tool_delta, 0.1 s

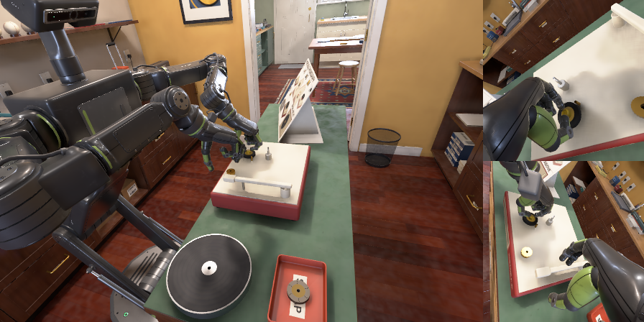R -84 361 555, 0 100 0, 85 0 52, 60, tips 14 10 124, 24 84 125, 6 84 125, -10 40 66, -21 39 60. L -17 447 746, 0 100 0, -99 0 16, 3, tips 18 -34 106, 18 -61 107, 6 -43 74, -10 -40 66, -21 -39 59. Base. Camera 1377, -5 55 84, 100 9 0

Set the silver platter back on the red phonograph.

R500500501t500500500m500500500l500500500 L501499488500500500498t500499499i500503499m500500497r500500497l501500497 B500500500
